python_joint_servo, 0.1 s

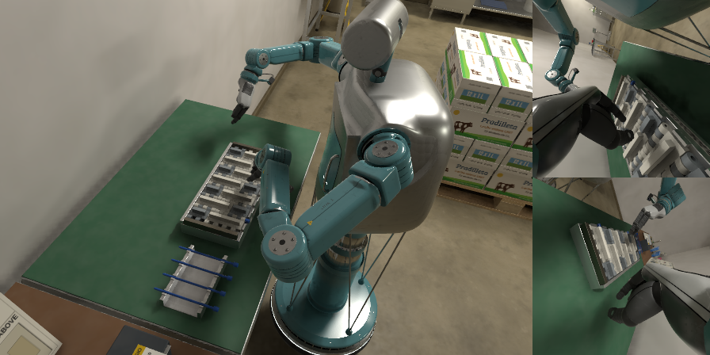R joints 37 72 -35 119 94 -55 -66, 441 -268 124, 42 0 -91, 0 100 0, 11, tips 16 29 124, 15 65 126, 6 44 74. L joints 71 43 -83 135 52 -50 -20, 363 18 114, 48 -15 -86, 26 97 -3, 10, tips 15 -30 124, 15 -65 125, 7 -44 70. Torso joints 315. Base. Camera 370 902 911, -4 -74 -67, -100 -2 8
right.servo_j([0.649, 1.263, -0.612, 2.078, 1.647, -0.951, -1.154])
right.gripper.move(0.011)
right.move_thumb(0.016, 0.029, 0.124)
right.move_index(0.015, 0.065, 0.126)
right.move_middle(0.006, 0.044, 0.074)
left.servo_j([1.237, 0.744, -1.447, 2.348, 0.909, -0.880, -0.350])
left.gripper.move(0.010)
left.move_thumb(0.015, -0.030, 0.124)
left.move_index(0.015, -0.065, 0.125)
left.move_middle(0.007, -0.044, 0.070)
torso.move(0.315)
base.move(0.000, 0.000, 0.000)

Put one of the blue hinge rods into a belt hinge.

right.move_thumb(0.015, 0.028, 0.124)
right.move_index(0.015, 0.065, 0.125)
right.move_middle(0.006, 0.044, 0.073)
left.servo_j([1.241, 0.744, -1.444, 2.350, 0.916, -0.883, -0.348])
left.move_index(0.015, -0.064, 0.125)
left.move_middle(0.007, -0.044, 0.072)
